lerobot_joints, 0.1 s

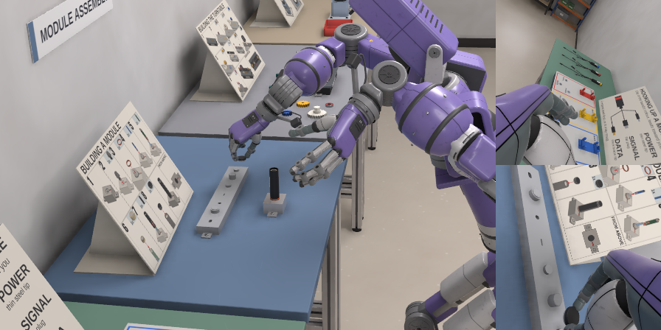R joints 135 42 -110 107 -125 57 -145, 604 -141 82, 25 -34 -91, 81 59 0, 10, tips 15 29 124, 16 63 125, 7 43 67, -10 41 60. L joints 106 112 -32 132 -110 92 -33, 378 482 372, 90 2 -43, 14 -95 26, 96, tips 15 12 123, 21 -106 124, 4 -106 125, -13 -107 122. Torso joints 363. Base. Camera 203 1880 988, 17 -89 -41, -99 -17 -5
{"right_j1.pos": 135.3, "right_j2.pos": 42.2, "right_j3.pos": -110.3, "right_j4.pos": 107.0, "right_j5.pos": -125.4, "right_j6.pos": 56.8, "right_j7.pos": -145.1, "right_grip.pos": 10, "right_thumb_x.pos": 15.0, "right_thumb_y.pos": 28.6, "right_thumb_z.pos": 124.3, "right_index_x.pos": 15.6, "right_index_y.pos": 62.9, "right_index_z.pos": 125.1, "right_middle_x.pos": 6.7, "right_middle_y.pos": 43.5, "right_middle_z.pos": 67.5, "right_ring_x.pos": -10.3, "right_ring_y.pos": 41.3, "right_ring_z.pos": 59.5, "left_j1.pos": 106.0, "left_j2.pos": 111.5, "left_j3.pos": -32.0, "left_j4.pos": 132.1, "left_j5.pos": -110.1, "left_j6.pos": 91.6, "left_j7.pos": -33.3, "left_grip.pos": 100, "left_thumb_x.pos": 15.0, "left_thumb_y.pos": 12.0, "left_thumb_z.pos": 123.1, "left_index_x.pos": 21.1, "left_index_y.pos": -105.6, "left_index_z.pos": 124.2, "left_middle_x.pos": 3.9, "left_middle_y.pos": -106.2, "left_middle_z.pos": 125.3, "left_ring_x.pos": -12.6, "left_ring_y.pos": -106.9, "left_ring_z.pos": 121.5, "t1.pos": 363.3, "forward.pos": 0.0, "left.pos": 0.0, "turn_left.pos": 0.0}

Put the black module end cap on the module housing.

{"right_j1.pos": 138.8, "right_j2.pos": 38.9, "right_j3.pos": -109.6, "right_j4.pos": 111.7, "right_j5.pos": -123.8, "right_j6.pos": 62.1, "right_j7.pos": -139.6, "right_grip.pos": 0, "right_thumb_x.pos": 16.0, "right_thumb_y.pos": 35.5, "right_thumb_z.pos": 122.4, "right_index_x.pos": 16.1, "right_index_y.pos": 58.1, "right_index_z.pos": 124.0, "right_middle_x.pos": 6.6, "right_middle_y.pos": 43.4, "right_middle_z.pos": 67.1, "right_ring_x.pos": -10.3, "right_ring_y.pos": 41.5, "right_ring_z.pos": 59.1, "left_j1.pos": 106.0, "left_j2.pos": 111.4, "left_j3.pos": -31.7, "left_j4.pos": 131.8, "left_j5.pos": -110.0, "left_j6.pos": 91.8, "left_j7.pos": -33.5, "left_grip.pos": 100, "left_thumb_x.pos": 15.0, "left_thumb_y.pos": 12.0, "left_thumb_z.pos": 123.1, "left_index_x.pos": 21.1, "left_index_y.pos": -105.6, "left_index_z.pos": 124.2, "left_middle_x.pos": 3.9, "left_middle_y.pos": -106.2, "left_middle_z.pos": 125.3, "left_ring_x.pos": -12.6, "left_ring_y.pos": -106.9, "left_ring_z.pos": 121.5, "t1.pos": 361.8, "forward.pos": 0.0, "left.pos": 0.0, "turn_left.pos": 0.0}
